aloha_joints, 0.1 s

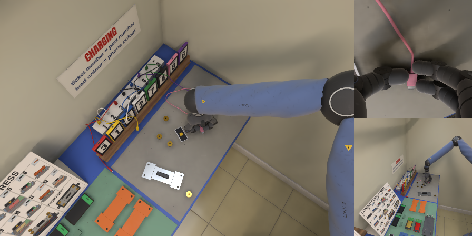R joints 12 121 -63 97 -48 31 -106, 238 -928 826, -14 12 -98, -98 -17 12, 7, tips 0 -18 158, 15 8 160, -15 15 159. Torso joints 596. Base. Camera 427 -610 1880, -8 -35 -94, -98 19 1
[0.215, 2.114, -1.100, 1.695, -0.843, 0.541, -1.846, 0.04, 0.000, -0.018, 0.158, 0.015, 0.008, 0.160, -0.015, 0.015, 0.159, 0.596, 0.000, 0.000, 0.000]

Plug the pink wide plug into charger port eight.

[0.219, 2.121, -1.098, 1.697, -0.849, 0.546, -1.850, 0.00, 0.000, -0.013, 0.156, 0.015, 0.004, 0.158, -0.015, 0.013, 0.159, 0.596, 0.000, 0.000, 0.000]
